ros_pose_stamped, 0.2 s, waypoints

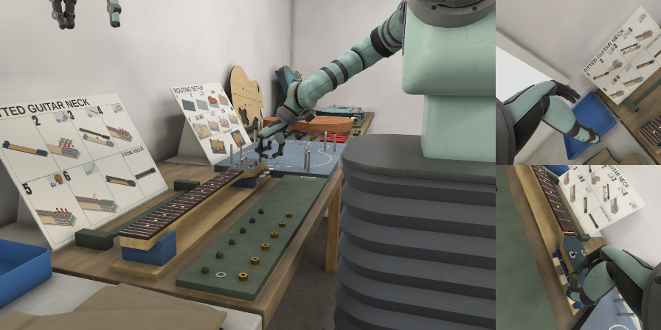R 403 -330 66, 0 0 -100, 89 46 0, 5, tips 15 25 91, 15 49 92, 5 37 55. L 501 254 389, 0 0 -100, -100 0 0, 70, tips 12 2 105, 18 -80 105, 3 -81 105. Base. Camera 77 774 329, 32 -92 -24, -94 -33 0
right_pose: {position: {x: 0.4032, y: -0.3295, z: 0.0657}, orientation: {x: -0.517, y: -0.856, z: -0.001, w: 0.003}}
right_gripper: {position: 0.0048}
right_thumb: {thumb_x: 0.0148, thumb_y: 0.0254, thumb_z: 0.0911}
right_index: {index_x: 0.0154, index_y: 0.0486, index_z: 0.0922}
right_middle: {middle_x: 0.0053, middle_y: 0.0369, middle_z: 0.0547}
left_pose: {position: {x: 0.5011, y: 0.2536, z: 0.3891}, orientation: {x: -0.706, y: 0.708, z: -0.002, w: 0.001}}
left_gripper: {position: 0.0698}
left_thumb: {thumb_x: 0.0122, thumb_y: 0.0020, thumb_z: 0.1048}
left_index: {index_x: 0.0175, index_y: -0.0802, index_z: 0.1053}
left_middle: {middle_x: 0.0034, middle_y: -0.0806, middle_z: 0.1054}
base: {forward: 0.0000, left: 0.0000, turn_left: 0.000}

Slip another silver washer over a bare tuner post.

right_pose: {position: {x: 0.4143, y: -0.3402, z: 0.0661}, orientation: {x: -0.518, y: -0.855, z: 0.000, w: 0.002}}
right_gripper: {position: 0.0000}
right_thumb: {thumb_x: 0.0153, thumb_y: 0.0312, thumb_z: 0.0890}
right_index: {index_x: 0.0162, index_y: 0.0438, index_z: 0.0898}
right_middle: {middle_x: 0.0053, middle_y: 0.0369, middle_z: 0.0546}
left_pose: {position: {x: 0.5011, y: 0.2537, z: 0.3891}, orientation: {x: -0.706, y: 0.708, z: -0.002, w: 0.001}}
left_thumb: {thumb_x: 0.0123, thumb_y: 0.0020, thumb_z: 0.1048}
left_index: {index_x: 0.0175, index_y: -0.0803, index_z: 0.1053}
left_middle: {middle_x: 0.0034, middle_y: -0.0808, middle_z: 0.1054}
base: {forward: 0.0001, left: 0.0001, turn_left: 0.000}
